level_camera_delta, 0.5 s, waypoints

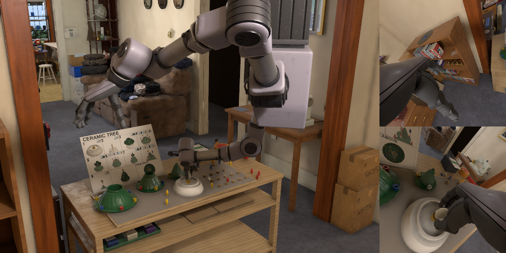R -10 832 1755, 1 100 -1, 20 1 98, 33, tips 15 23 124, 23 71 126, 5 71 125, -11 40 66, -27 38 59. L -245 320 1015, 0 100 0, 98 0 -21, 96, tips 15 12 123, 26 -105 124, 5 -106 125, -16 -106 122, -40 -102 103. Base. Camera 1788, 0 31 95, 100 0 0

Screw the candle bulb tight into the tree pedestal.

R502500500500373501501t500500500i500500500m500500500r500500499l500500499 L500501500 B500500500
